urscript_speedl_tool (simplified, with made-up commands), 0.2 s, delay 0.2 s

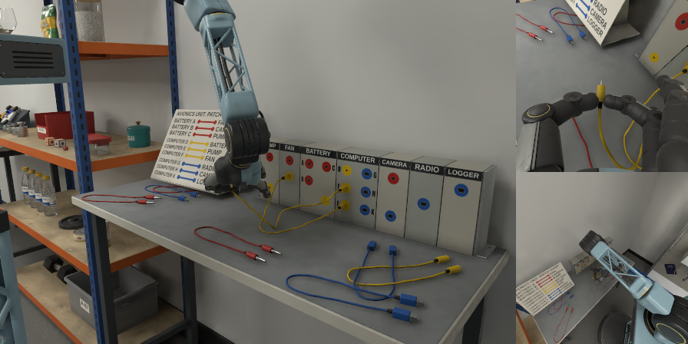R -74 308 1071, -18 62 77, 96 -5 26, 6, tips 0 -17 159, 30 94 177, 0 12 161, -30 95 177. Base. Camera 412, 0 24 97, 100 1 0

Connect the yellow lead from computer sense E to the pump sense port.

speedl(in_tool([0.038, 0.044, 0.046, -0.51, -0.01, 0.51]), a=5)
rq_move(255)
set_thumb([0.000, 0.000, 0.000])
set_index([0.000, 0.000, 0.000])
set_middle([0.000, 0.000, 0.000])
set_ring([0.000, 0.000, 0.000])
set_base([0.000, 0.000, 0.00])
